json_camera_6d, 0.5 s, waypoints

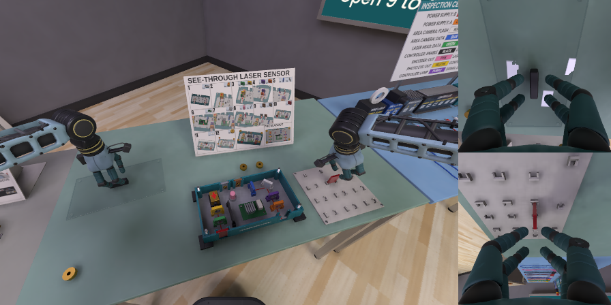R 377 56 591, 42 53 74, -26 -71 66, 18, tips 19 -17 131, 19 18 131, -19 17 131, -19 -17 131. L -380 82 604, 0 68 73, 34 69 -64, 32, tips 18 24 131, 19 -24 131, -19 -24 131, -19 24 131. Base. Head 0 47. Camera 550, 0 -68 -73
{"right": {"position": [0.377, 0.056, 0.591], "rotation": [-0.871, 0.463, 0.162, -0.256, -0.710, 0.656], "gripper": 0.018, "thumb": [0.019, -0.017, 0.131], "index": [0.019, 0.018, 0.131], "middle": [-0.019, 0.017, 0.131], "ring": [-0.019, -0.017, 0.131]}, "left": {"position": [-0.380, 0.082, 0.604], "rotation": [0.942, -0.244, 0.230, 0.335, 0.690, -0.641], "gripper": 0.032, "thumb": [0.018, 0.024, 0.131], "index": [0.019, -0.024, 0.131], "middle": [-0.019, -0.024, 0.131], "ring": [-0.019, 0.024, 0.131]}, "base": [0.000, 0.000, 0.000], "head": [0.001, 0.820]}

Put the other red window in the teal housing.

{"right": {"position": [0.377, 0.068, 0.607], "rotation": [-0.869, 0.469, 0.157, -0.264, -0.708, 0.655], "gripper": 0.007, "thumb": [0.019, -0.012, 0.131], "index": [0.019, 0.012, 0.130], "middle": [-0.019, 0.013, 0.131], "ring": [-0.019, -0.012, 0.131]}, "left": {"position": [-0.380, 0.082, 0.604], "rotation": [0.942, -0.245, 0.229, 0.335, 0.690, -0.642], "gripper": 0.032, "thumb": [0.018, 0.024, 0.131], "index": [0.019, -0.024, 0.131], "middle": [-0.019, -0.024, 0.131], "ring": [-0.019, 0.024, 0.131]}, "base": [0.000, 0.000, 0.000], "head": [0.002, 0.820]}
